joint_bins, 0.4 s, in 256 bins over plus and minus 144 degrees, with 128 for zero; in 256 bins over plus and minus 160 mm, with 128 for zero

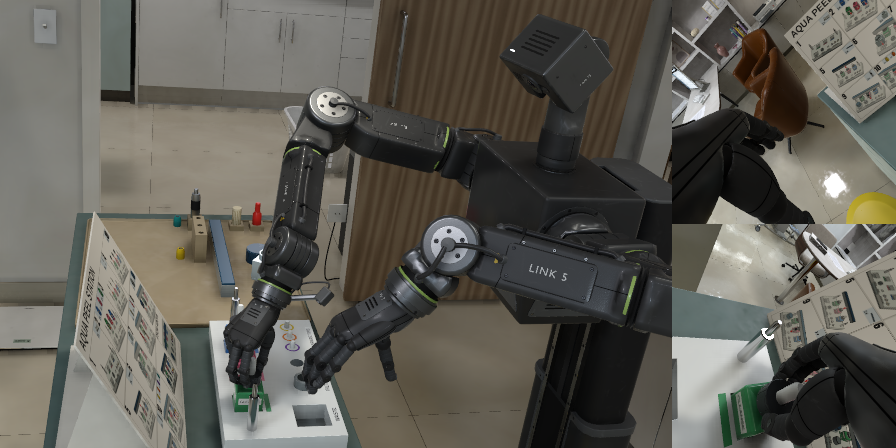R joints 104 14 -125 97 64 -31 60, 522 50 94, -1 -1 -100, 72 69 -1, 26, tips 11 20 104, 20 58 105, 5 59 105, -8 35 48, -18 35 43. L joints -2 106 14 124 86 -62 42, 453 345 289, 0 0 -100, -100 0 0, 81, tips 13 10 103, 18 -89 104, 3 -90 105, -11 -90 102, -24 -88 86. Torso joints 785. Base. Camera 709 1143 836, -24 -89 -39, -97 21 11

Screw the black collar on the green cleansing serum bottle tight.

123 121 135 125 126 97 162 34 128 128 128 128 128 128 128 128 128 128 128 128 128 128 128 127 127 129 128 128 127 128 255 128 128 128 128 128 128 128 128 128 128 128 128 128 128 128 127 128 128 128
